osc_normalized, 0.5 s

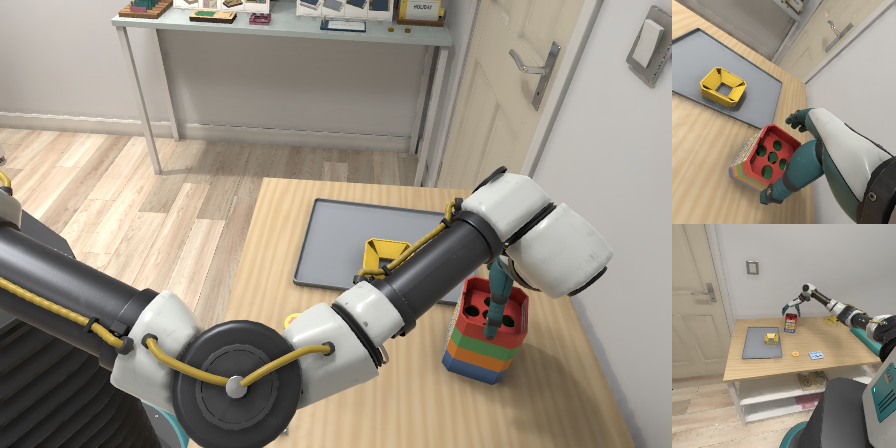R 473 -621 141, 1 1 -100, 96 28 2, 96, tips 15 -16 121, 21 109 122, 4 110 124, -13 110 120, -28 107 100. Base. Camera -10 -652 632, 64 40 -66, 56 -83 4

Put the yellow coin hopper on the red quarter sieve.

[0.210, 0.570, 0.102, -0.011, 0.012, 0.128, -1.00, 0.000, 0.000, 0.000, 0.000, 0.000, 0.000, 0.000, 0.000, 0.000, 0.000, 0.000, 0.000, 0.000, 0.000, 0.000, 0.000, 0.000, 0.000]
